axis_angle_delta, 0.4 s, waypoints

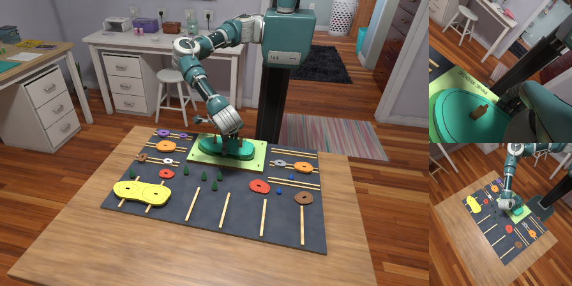R 456 -158 48, -14 1 -99, -99 -3 14, 80, tips 16 -24 117, 22 73 127, 3 71 128, -14 72 122, -29 111 97. Camera 1282 -30 667, -78 -17 -60, -21 98 0

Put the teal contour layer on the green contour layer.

position: 0.0 0.0 0.0; rotation: -0.08 1.00 0.00 0.3; gripper: 7.9; thumb: 0.0 0.0 0.0; ring: 0.0 0.0 0.0; little: 0.0 0.0 0.0
